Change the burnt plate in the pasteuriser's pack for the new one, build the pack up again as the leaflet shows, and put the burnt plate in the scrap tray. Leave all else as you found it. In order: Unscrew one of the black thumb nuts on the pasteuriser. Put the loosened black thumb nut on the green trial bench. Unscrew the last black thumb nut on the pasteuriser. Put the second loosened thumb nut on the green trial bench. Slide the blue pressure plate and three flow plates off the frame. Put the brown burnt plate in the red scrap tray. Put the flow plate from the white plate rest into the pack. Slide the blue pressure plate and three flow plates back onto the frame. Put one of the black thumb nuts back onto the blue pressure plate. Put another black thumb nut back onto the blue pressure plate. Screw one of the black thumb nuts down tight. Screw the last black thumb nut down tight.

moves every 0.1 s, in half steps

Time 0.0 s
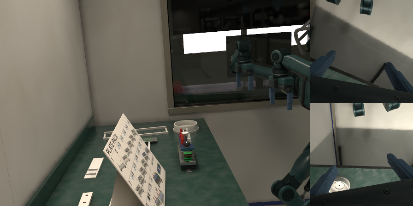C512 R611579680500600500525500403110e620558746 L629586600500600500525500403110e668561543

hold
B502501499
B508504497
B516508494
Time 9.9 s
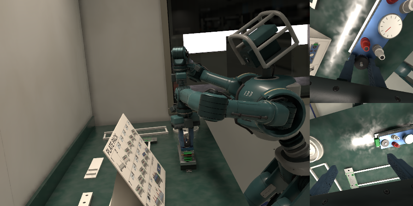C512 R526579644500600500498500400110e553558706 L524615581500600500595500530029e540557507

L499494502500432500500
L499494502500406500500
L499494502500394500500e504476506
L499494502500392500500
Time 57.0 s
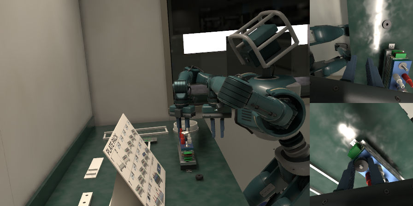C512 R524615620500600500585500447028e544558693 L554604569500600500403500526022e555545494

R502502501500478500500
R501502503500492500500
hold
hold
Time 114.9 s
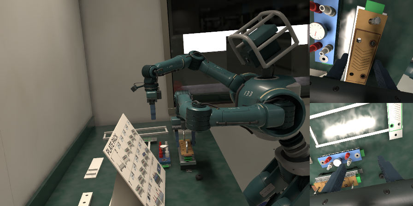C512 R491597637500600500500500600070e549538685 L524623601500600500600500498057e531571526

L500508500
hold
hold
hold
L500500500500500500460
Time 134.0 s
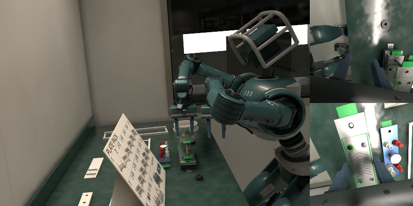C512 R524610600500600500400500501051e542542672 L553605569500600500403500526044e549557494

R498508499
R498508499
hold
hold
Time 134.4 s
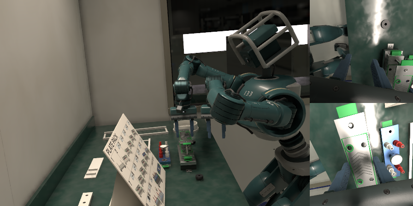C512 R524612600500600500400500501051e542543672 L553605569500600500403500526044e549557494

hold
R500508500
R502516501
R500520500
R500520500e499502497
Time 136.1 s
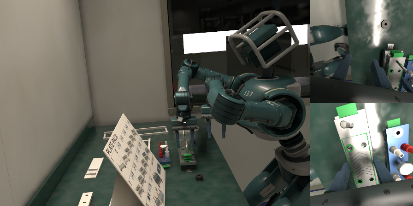C512 R524624600500600500400500501051e539547670 L553605569500600500403500526044e549557494

R500504500500500500500
hold
hold
R500502500500500500514
R500502500500500500513
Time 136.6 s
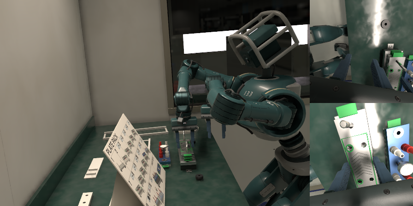C512 R524624600500600500400500501051e539547671 L553605569500600500403500526044e549557494

hold
R500500500
hold
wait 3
R498484499
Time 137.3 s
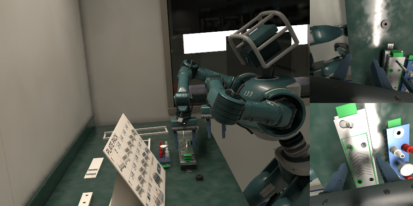C512 R524625601500600500400500501064e539548671 L553605569500600500403500526044e549557494

R498470499
R491470503
R483476507
R479480508
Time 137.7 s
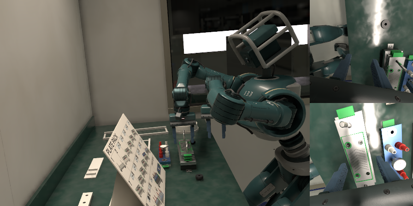C512 R522619601500600500400500501064e540546672 L553605569500600500403500526044e549557494

R476482509
R466490514
R455500517
R451506520
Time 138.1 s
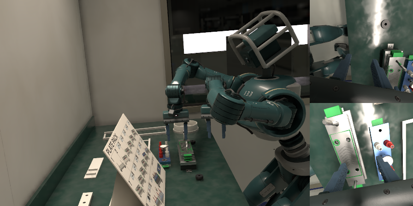C512 R514616604500600500400500501064e540547673 L553605569500600500403500526044e549557494

R451504520
R453504521e498506499
R456506519
R467516512
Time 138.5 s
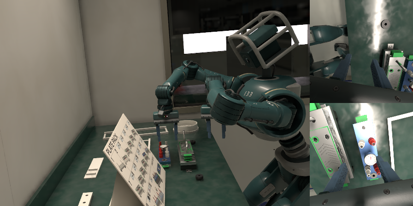C512 R504617608500600500400500501064e539549673 L553605569500600500403500526044e549557494

R479526506
R484532503
R486532504
R491536501
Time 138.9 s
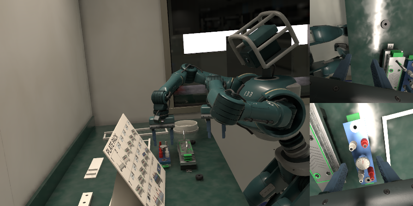C512 R500623610500600500400500501064e538553673 L553605569500600500403500526044e549557494

R496540499
R500540500
R501538503
R499538502
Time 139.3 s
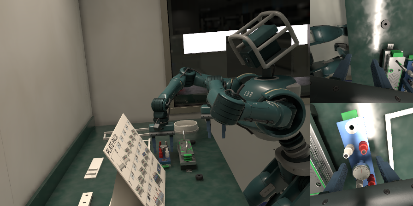C512 R499633610500600500400500501064e536558672 L553605569500600500403500526044e549557494

R499536502
R499526502
R501516503
R502512501
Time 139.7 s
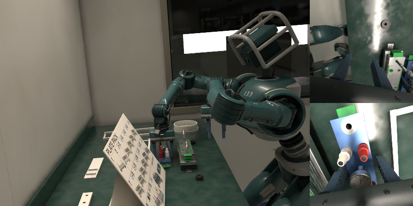C512 R499638610500600500400500501064e535561672 L553605569500600500403500526044e549557494

R500510500
R500506500
hold
hold
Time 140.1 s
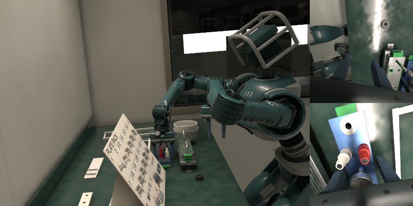C512 R500640610500600500400500501064e535561672 L553605569500600500403500526044e549557494

hold
hold
R502502501
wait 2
R500500500500498500460
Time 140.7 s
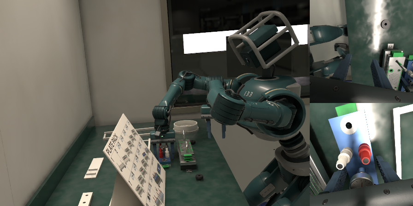C512 R500640610500600500400500501064e535561672 L553605569500600500403500526044e549557494

R500500500500498500460
R500500500500500500460
R500500500500500500460
R500500500500500500490
R500500500500500500490
R500500500500500500490
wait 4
R500498500
R500494500
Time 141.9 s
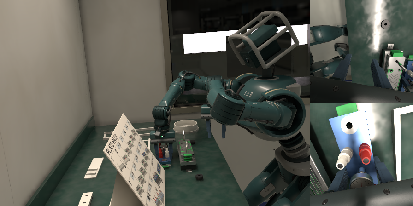C512 R500640610500600500400500500052e535561672 L553605569500600500403500526044e549557494

R501490498
R501484498
R501478498
R500474500
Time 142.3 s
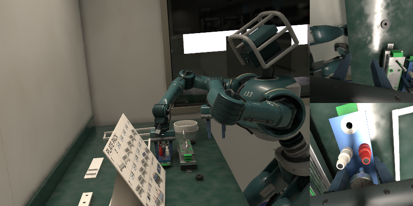C512 R500638610500600500400500500052e535560672 L553605569500600500403500526044e549557494

R500476500
hold
hold
hold
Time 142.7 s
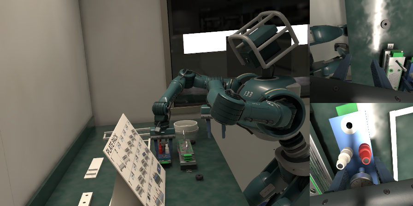C512 R500636610500600500400500500052e536559673 L553605569500600500403500526044e549557494

R500478500
R501460503
R502452501
R503454499e507474498
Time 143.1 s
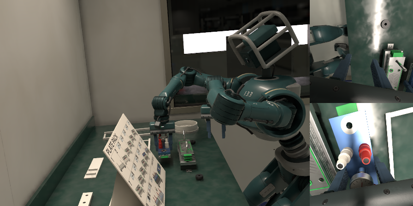C512 R500628610500600500400500500052e537556673 L553605569500600500403500526044e549557494

R501454498
R502454501
R503456499 L500500500
R505456497
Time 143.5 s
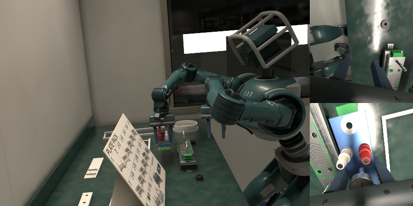C512 R501620610500600500400500500052e538552674 L553605569500600500403500526044e549557494

R508460494
R513466494
R515468492
R515466492
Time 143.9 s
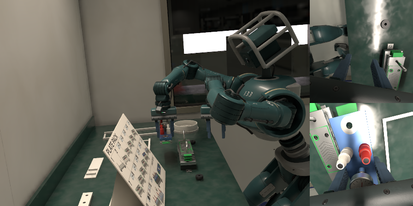C512 R503612609500600500400500500052e540548673 L553605569500600500403500526044e549557494

R513466494
R514468494
R526476492
R536484486e509480499
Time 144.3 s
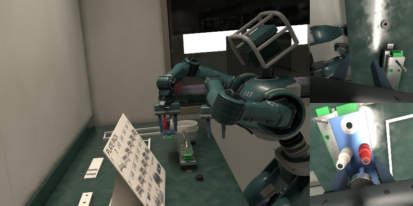C512 R508607607500600500400500500052e541545674 L553605569500600500403500526044e549557494

R541488484
R543490483
R541490484
R539492483
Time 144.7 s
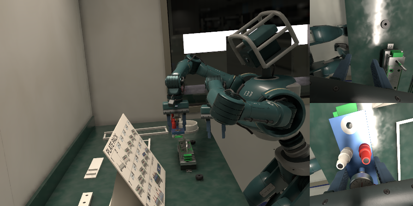C512 R516606604500600500400500500052e543542673 L553605569500600500403500526044e549557494

R532494485
R526498490
R524498491500502500500
R520498492
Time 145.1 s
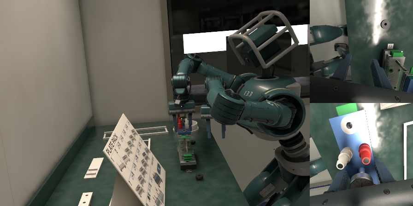C512 R523606601500600500400500501052e543540672 L553605569500600500403500526044e549557494

R512502495
R504508499
R500508500
R499506497
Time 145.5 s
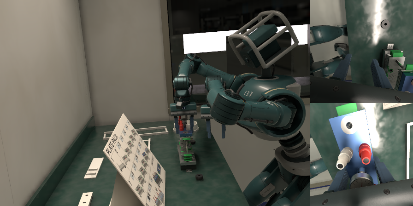C512 R524608600500600500400500501052e543541672 L553605569500600500403500526044e549557494

hold
R500498500
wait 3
R502496501
R501498503
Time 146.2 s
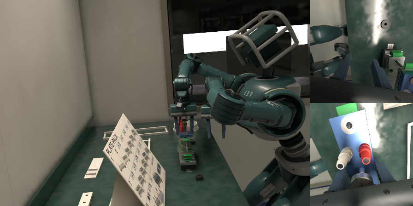C512 R524609600500600500400500501052e543541672 L553605569500600500403500526044e549557494

R501500503500498500500
R502500501
hold
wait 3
R503498499
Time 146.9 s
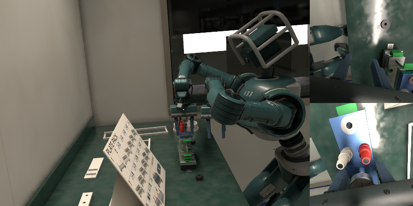C512 R524609600500600500400500500052e543541672 L553605569500600500403500526044e549557494

R503500499
R503502499
R500502500
R500502500
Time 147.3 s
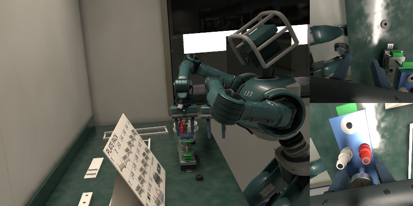C512 R524611600500600500400500500052e542542672 L553605569500600500403500526044e549557494

R502502501e503496497
R502502501
R502500501
hold
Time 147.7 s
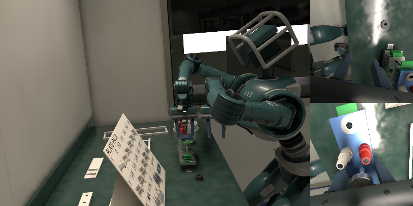C512 R524612600500600500400500500052e543542672 L553605569500600500403500526044e549557494

hold
hold
R500500500
R501502498
R501504498
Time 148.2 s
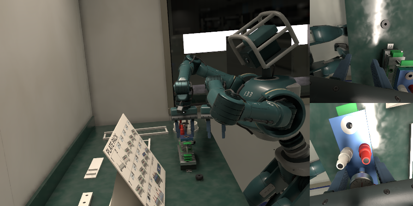C512 R524613600500600500400500500052e542542671 L553605569500600500403500526044e549557494

R503504499
R502506501
R502506501
R502504501
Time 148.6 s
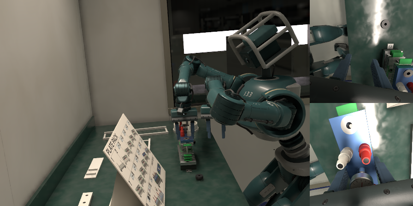C512 R524615600500600500400500500052e542543671 L553605569500600500403500526044e549557494

R502504501
R502504501
R502504501
hold
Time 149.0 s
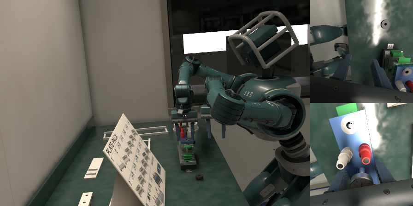C512 R524616600500600500400500500052e542543671 L553605569500600500403500526044e549557494

hold
R502504501
R502506501
R502508501
R502510501
R502512501
R501506503
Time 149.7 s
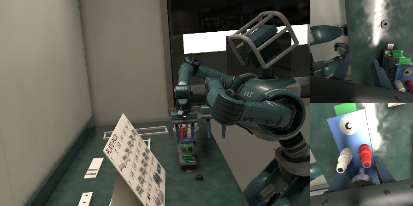C512 R524617600500600498400500501052e541544672 L553605569500600500403500526044e549557494

R502506501
R502508501
R503504499
R502502501
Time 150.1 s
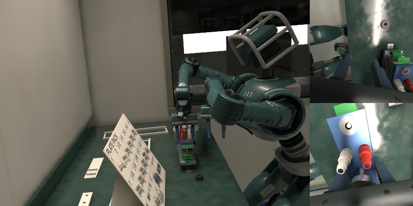C512 R524619600500600499400500501052e541545671 L553605569500600500403500526044e549557494

hold
hold
hold
R503496499
hold
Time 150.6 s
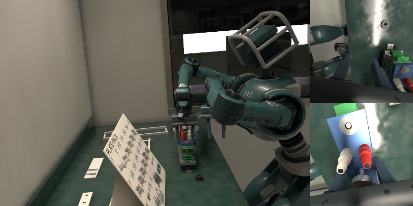C512 R524620600500600500400500501052e541545671 L553605569500600500403500526044e549557494

R500496500
hold
R500498500
hold
R500500500
R500502500
R500504500
hold
